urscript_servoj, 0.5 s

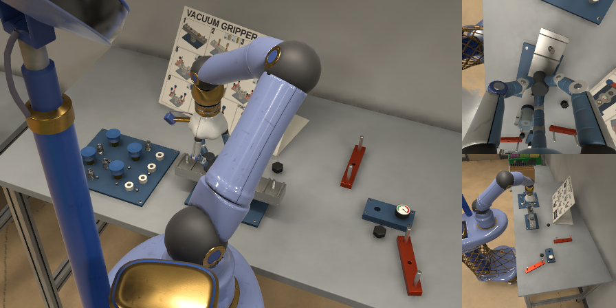R joints -135 -41 -115 117 -47 54 74, 455 42 133, -1 0 -100, 89 -46 -1, 22, tips 0 -18 146, 18 9 146, -17 10 146. Torso joints 573. Base. Camera -602 -137 1145, 73 9 -68, 13 -99 1
servoj([-2.3591, -0.7176, -2.0061, 2.0497, -0.8250, 0.9367, 1.2925])
rq_move(215)
set_thumb([0.000, -0.018, 0.146])
set_index([0.018, 0.009, 0.146])
set_middle([-0.017, 0.010, 0.146])
set_torso([0.573])
set_base([0.000, 0.000, 0.0000])

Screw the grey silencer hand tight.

servoj([-2.3581, -0.7187, -2.0047, 2.0495, -0.8260, 0.9380, 1.2869])
rq_move(201)
set_thumb([0.000, -0.023, 0.146])
set_index([0.021, 0.010, 0.146])
set_middle([-0.021, 0.012, 0.146])
set_base([0.000, 0.000, 0.0001])
